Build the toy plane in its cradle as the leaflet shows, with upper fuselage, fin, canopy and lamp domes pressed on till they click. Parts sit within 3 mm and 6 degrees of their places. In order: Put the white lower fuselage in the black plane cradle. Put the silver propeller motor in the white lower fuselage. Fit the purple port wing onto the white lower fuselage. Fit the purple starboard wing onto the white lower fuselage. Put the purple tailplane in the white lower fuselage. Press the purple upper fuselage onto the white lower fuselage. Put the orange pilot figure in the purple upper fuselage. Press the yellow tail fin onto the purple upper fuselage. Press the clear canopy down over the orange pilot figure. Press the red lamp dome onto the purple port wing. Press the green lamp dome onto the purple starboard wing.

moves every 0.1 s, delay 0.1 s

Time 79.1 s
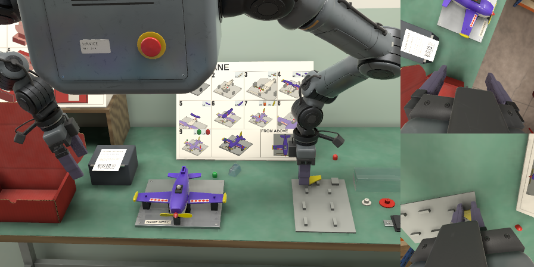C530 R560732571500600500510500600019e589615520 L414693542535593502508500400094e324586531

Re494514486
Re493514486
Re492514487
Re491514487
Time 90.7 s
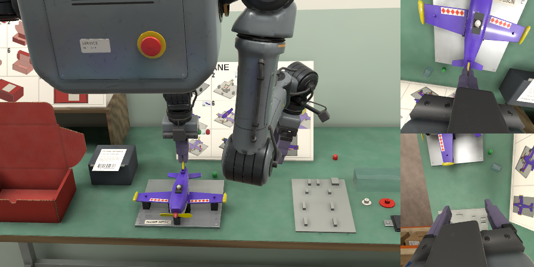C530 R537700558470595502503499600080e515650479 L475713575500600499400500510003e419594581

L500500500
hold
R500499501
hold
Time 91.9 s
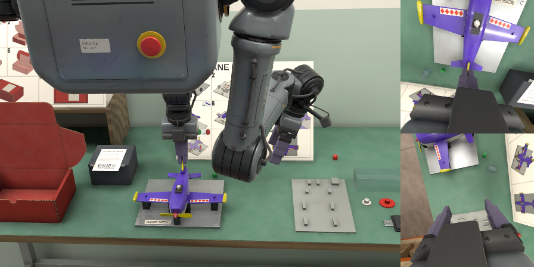C530 R537700559466594503509500600080e510650483 L475714574500600497400500510003e419595581

hold
hold
hold
L500502501
L500504501
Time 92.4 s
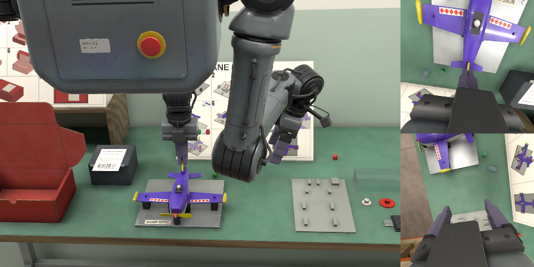C530 R537700559466594503509500600080e510650483 L475715574500600497400500510003e419596581

L500504500
L500504500
L500504500
L500504500
hold
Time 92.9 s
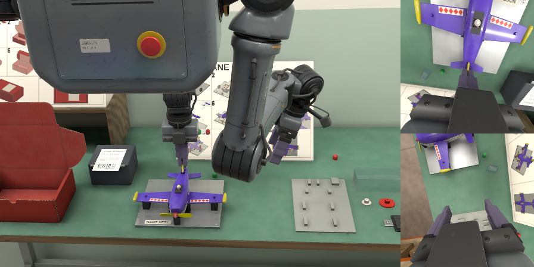C530 R537700559466594503509500600080e510650483 L475716574500600497401500510003e420596580

hold
L500503500
L500502500500499500515
L500502500500499500513
L500502500500500500500
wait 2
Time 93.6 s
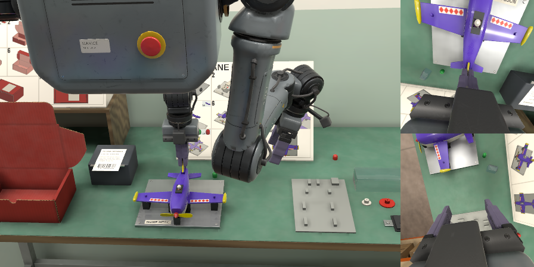C530 R537700559466594503509500600080e510650483 L475716574499600497400500510007e420596580

hold
hold
hold
R489504513500489496461 L500483500
R478509528500477493500 L499468500500499500540
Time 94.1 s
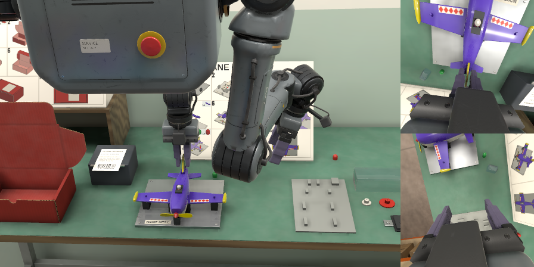C530 R536700560467594503507500600080e510650483 L475716574499600497400500510016e420597580

R474511536501471491500 L495469501499494500540
R473513537502469490500 L490477496497487500540
R473518536503469491500 L480479489496480500540
R473523536504468492500 L469479486495474500540
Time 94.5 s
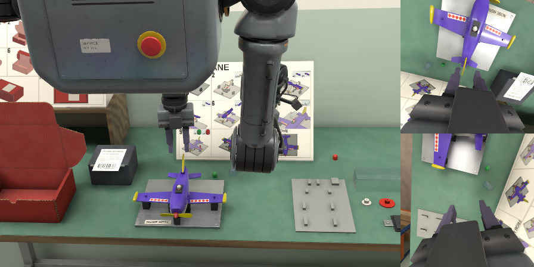C530 R524706575482598492462501593049e519652490 L472703572501600494400500495040e413590584

R475529534506468492500 L462482483494471499540e449495503
R480534530507469493500 L459486480494470498532
R487537520507471494500 L459488478494470498500
R492535512507475496500e505500504 L458490479494470497500
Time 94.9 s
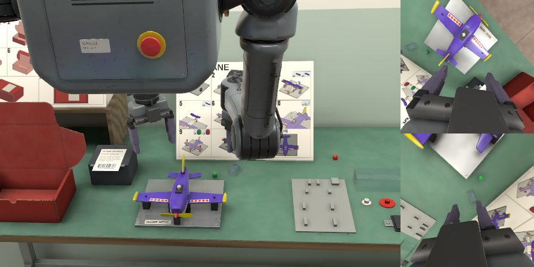C530 R515719589497600495424501564041e520651502 L455695564507599488412500452094e391588584

R496522504504486498500 L459491479495470496500
R499507501502496500500 L459492479496469496500
L459494480496469496500
L458496481496470495500e434494456
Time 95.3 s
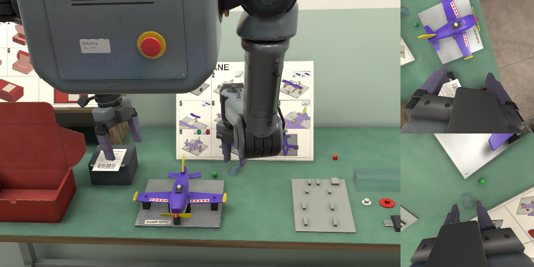C530 R513727591500600500413500550041e522651503 L438691554519597488445500417094e362589574

L458497480497470494500e436491446
L459500481498470494500
L463507482499471494500
L468511485500474495500
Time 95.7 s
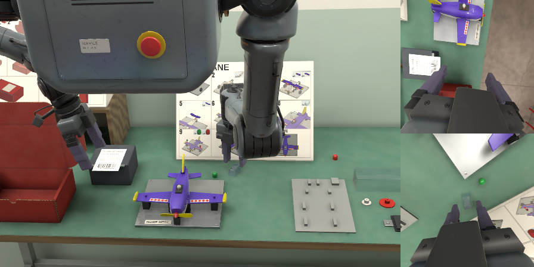C530 R513727591500600500413500550041e522651503 L420690546532595496489500401094e334586550

L481508492500485497500
L494503498
hold
L501500500500500500500
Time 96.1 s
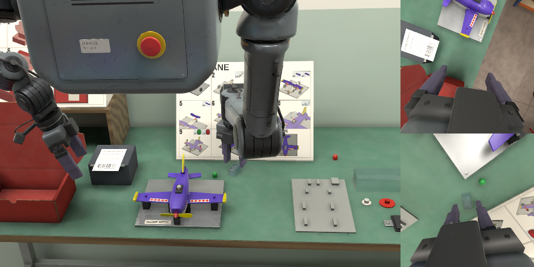C530 R513727591500600500413500550041e522651503 L413693543536593503507500400094e325583534

R499502499
R498509498 L500500500
R498516498500501500500
R498516498500502500500
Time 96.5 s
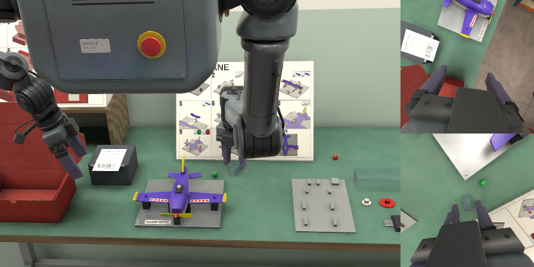C530 R513730590500600500413500550041e521651503 L413693543536593503508500400094e325583534

R499512500
R500508500
R501504500
R500502500
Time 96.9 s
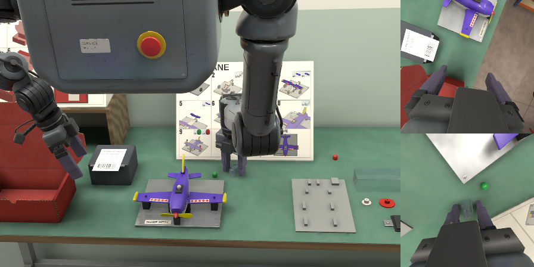C530 R512735590500600500414500551041e521651504 L413693543536593503508500400094e325583534

R500501500
hold
R500500499500500500460
hold
R500500500
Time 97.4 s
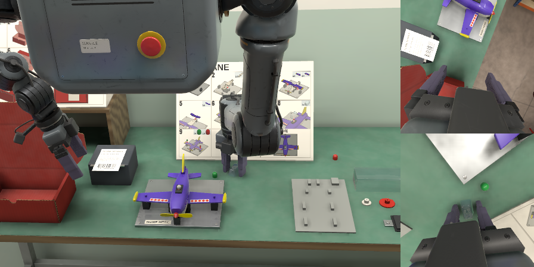C530 R512735590500600500414500551041e521651504 L413693542536593503507500400094e325583534

hold
hold
hold
hold
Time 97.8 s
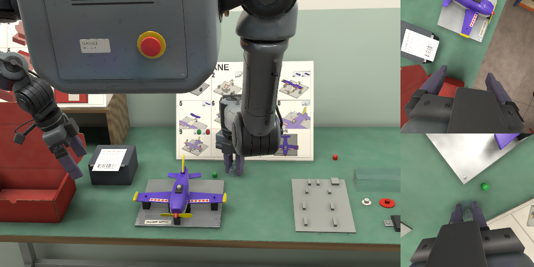C530 R512735590500600500414500551025e521651504 L413693542536593503507500400094e325583534

hold
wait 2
R500488500
R500477500
R498476498500498500500
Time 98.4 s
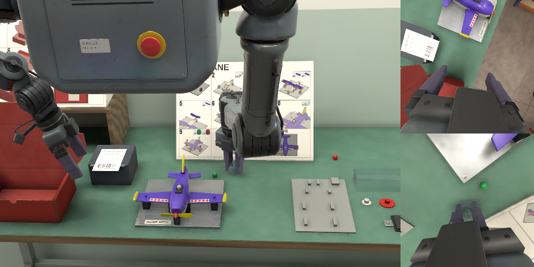C530 R512731590500600500414500551024e521651504 L413693542536593503507500400094e325583534

R493478494500496500500
R486478486500494500500
R480477479500492500500
R474479473499491500500
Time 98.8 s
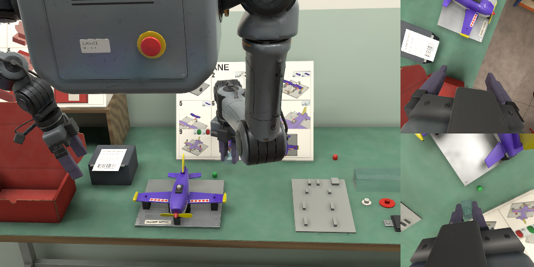C530 R508721586500600501411500545024e523652498 L413693543536593503507500400094e325583534

R470481470499491500500
R469485468500491500500
R468488467500491500500
R467491467499490500500
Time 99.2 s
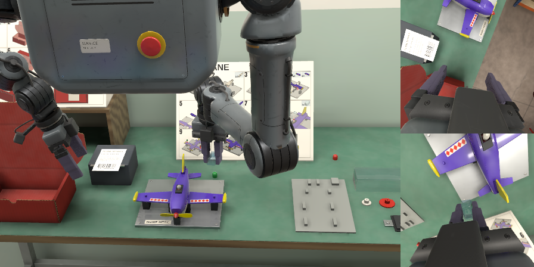C530 R495713572500600501405500532024e527652488 L413693542536593503507500400094e325583534

R467493467499490500500
R467495467500491501500
R468500467500491501500
R472507472499492500500
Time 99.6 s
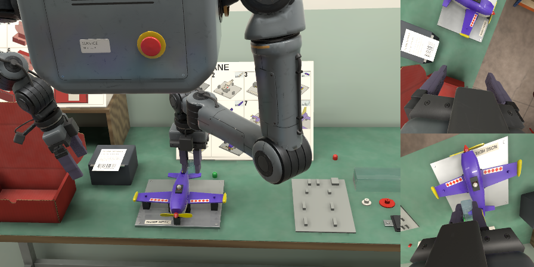C530 R480710556500600501402500518024e532651482 L413693542536593503507500400094e325583534

R479512479499493500500
R489513489
R497510496500499501500
R499506500
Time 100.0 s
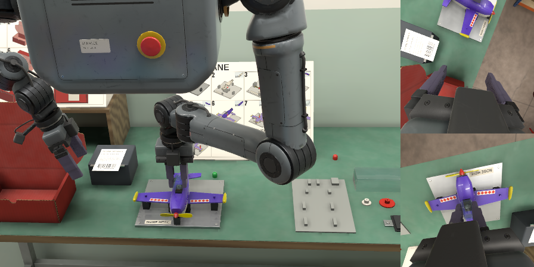C530 R473715548500600500400501509024e534651482 L413693542536593503507500400094e325583534

R500504500
hold
hold
hold
hold
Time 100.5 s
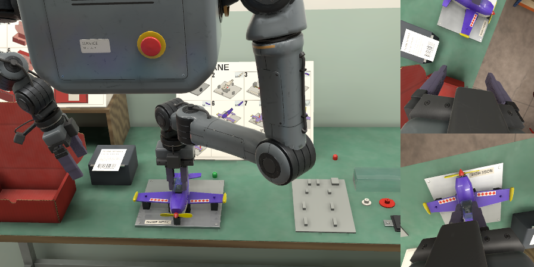C530 R473716548500600500400500509024e533651481 L413693542536593503507500400094e325583534

R500500501
R500501502
R500501502500499499500
R501501501
R501502500500500500500
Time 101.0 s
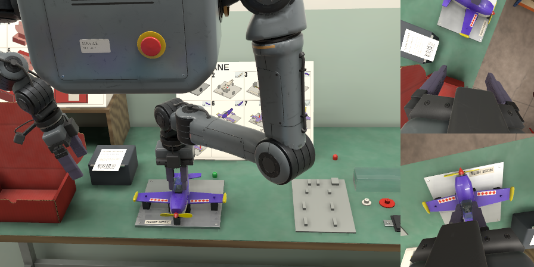C530 R473717549501600500400501509024e533651482 L413693542536593503507500400094e325583534

R500503499
R500503499
hold
R500501500
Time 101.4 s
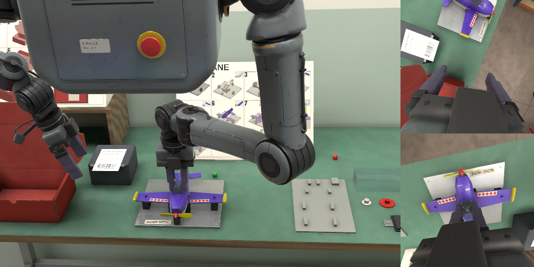C530 R473718549500600500400500509024e533651482 L413693542536593503507500400094e325583534

hold
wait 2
R500501499
R500503499
R501503499
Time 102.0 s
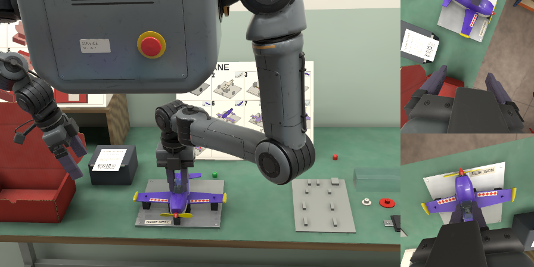C530 R473718549500600500400500509024e533651482 L413693543536593503507500400094e325583534

R501502500
hold
hold
R501500499
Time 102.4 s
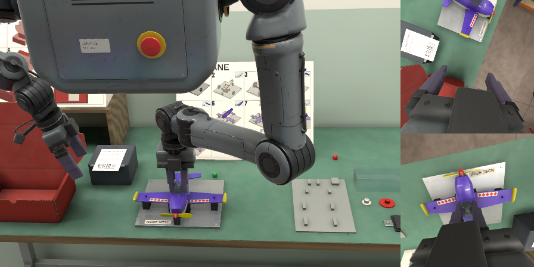C530 R473719549500600500400500509024e533651481 L413693543536593503507500400094e325583534

R501499499500500499515
R500499500500500500513
R500500500499500500500
hold
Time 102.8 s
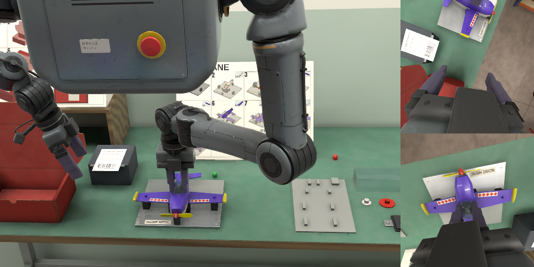C530 R473719549500600501400500509024e534651482 L413693543536593503507500400094e325583534

hold
hold
hold
R500499500
hold
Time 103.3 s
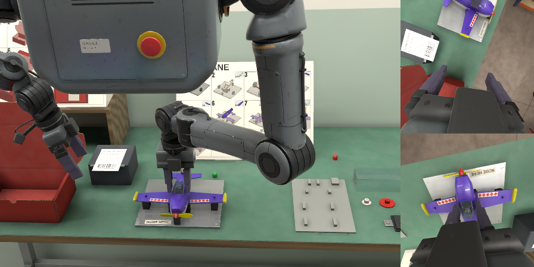C530 R473719549500600500400500509037e533651482 L413693542536593503507500400094e325583534

hold
hold
R500488500
R502477501500501500500
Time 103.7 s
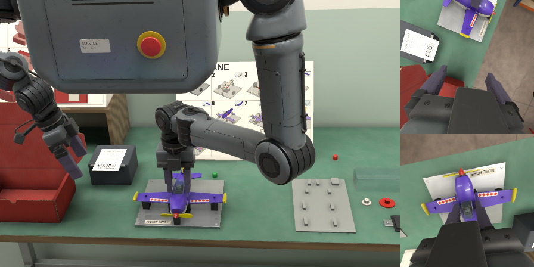C530 R473718549500600500400501509037e533651482 L413693542536593503507500400094e325583534

R510479504500504500500
R519486508500508500493e505500497
R531491514500512500500
R541494518500515500500
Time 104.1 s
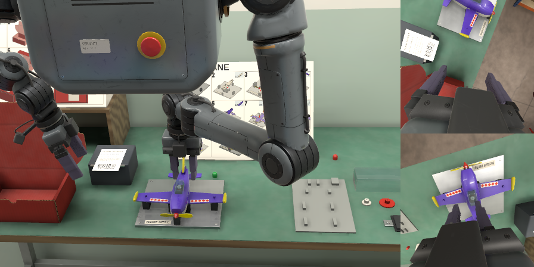C530 R479709551500600500402500517037e535651480 L413693542536593503507500400094e325584534

R547497520500517500500
R548499521500518499500
R548501522500518499500
R548502522500518499500
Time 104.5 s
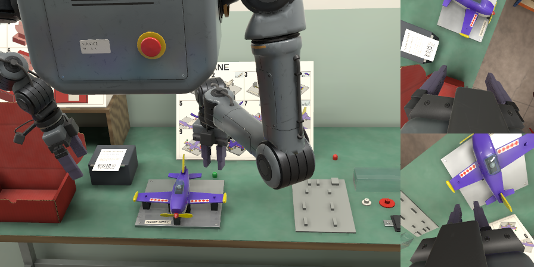C530 R500708561500600499410500543030e533651476 L413693542536593503508500400094e325584534

R548503521501518499500
R548503521501518500500
R548504522500518500500
R548505522500518499500
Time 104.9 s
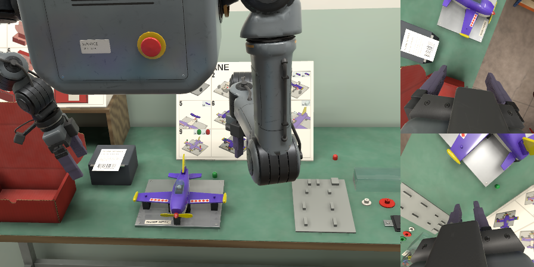C530 R522710571499600500425500567030e527651480 L413693542536593503508500400094e325584534

R549505521500518499500
R549504521500518499500
R548505522501518499500
R548506522501518499500
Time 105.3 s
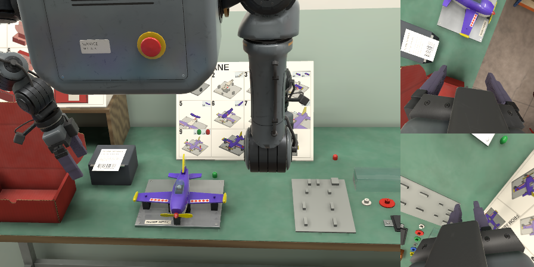C530 R543712581500600500447500585030e526652491 L413693542536593503508500400094e325584534

R548508521500518500500
R548509521500518500500
R547510521500517499500
R548511520500518499500e517489540
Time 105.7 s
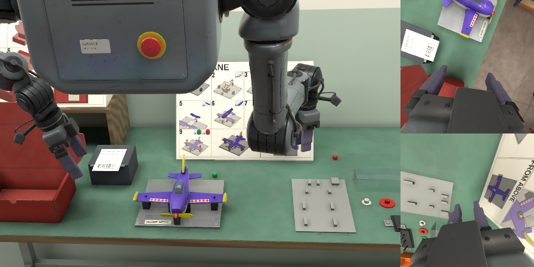C530 R564716591499600500472500596030e529651506 L413693543536593503508500400094e325584534

R548513521500518499500
R545515521500517499500
R539520517500516499500
R529522513501514499500
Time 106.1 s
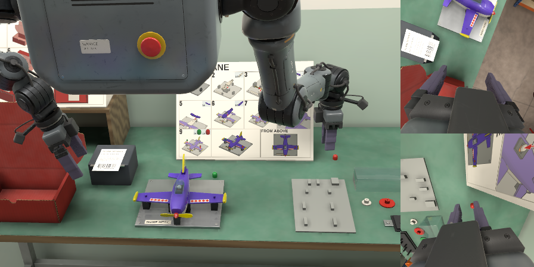C530 R585723600499600499499501600030e538644525 L413693543536593503508500400094e325584534

R514514507501508499500
hold
hold
hold
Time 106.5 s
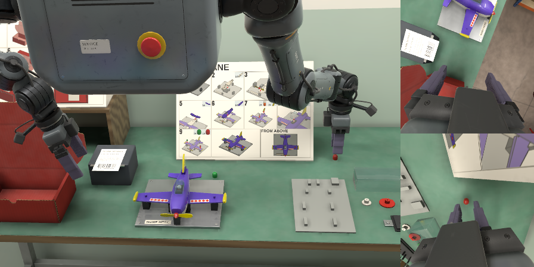C530 R590728603500600500510500600030e543638534 L413693542536593503508500400094e325584534

R499504500500500500495
R498509499
R498510499
R499509499500500500505
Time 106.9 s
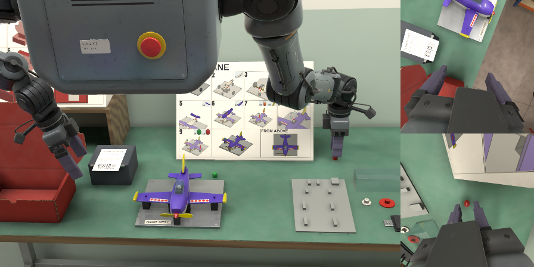C530 R590730602500600500510500600026e543638534 L413693543536593503508500400094e325584534

R500509500
R500509500
R500507500
R500505500
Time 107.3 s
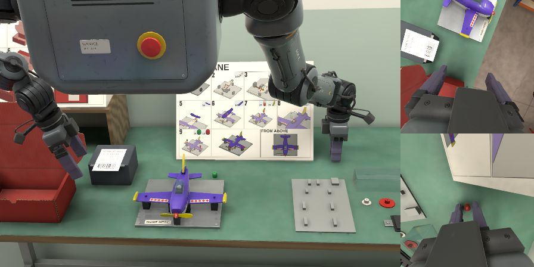C530 R589734602500600500510500600025e545636536 L413693543536593503507500400094e325584534

hold
R500500500
R500500500500500500475
hold
hold
